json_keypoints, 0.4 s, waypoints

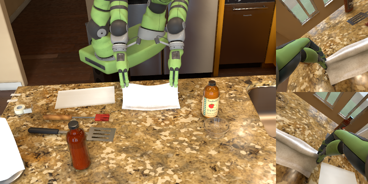R 465 -422 96, 0 0 -100, 69 -73 0, 5, tips 14 18 147, 22 38 143, 6 38 142. L 622 -273 96, 1 0 -100, -69 72 0, 4, tips 15 -25 147, 23 -44 144, 7 -44 144. Camera 1410 -1212 878, -61 56 -56, 70 71 -6
{"right": {"points": [464.3, -421.8, 216.0, 456.2, -412.8, 96.0, 473.2, -430.8, 96.0], "thumb": [14.3, 18.3, 147.0], "index": [21.8, 37.7, 142.9], "middle": [5.8, 38.3, 142.4]}, "left": {"points": [621.8, -273.0, 215.9, 614.2, -264.6, 95.9, 630.5, -281.8, 96.0], "thumb": [14.9, -25.3, 146.9], "index": [22.8, -43.7, 144.0], "middle": [6.6, -44.2, 144.0]}}

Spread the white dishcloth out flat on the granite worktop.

{"right": {"points": [432.6, -386.9, 269.7, 425.5, -379.7, 149.8, 439.3, -394.3, 149.7], "thumb": [15.3, 31.0, 148.0], "index": [20.6, 32.2, 140.1], "middle": [5.5, 36.4, 141.6]}, "left": {"points": [589.7, -238.8, 269.4, 582.9, -231.4, 149.4, 596.7, -245.9, 149.4], "thumb": [15.8, -41.3, 146.5], "index": [20.6, -35.4, 140.2], "middle": [6.1, -39.7, 141.9]}}
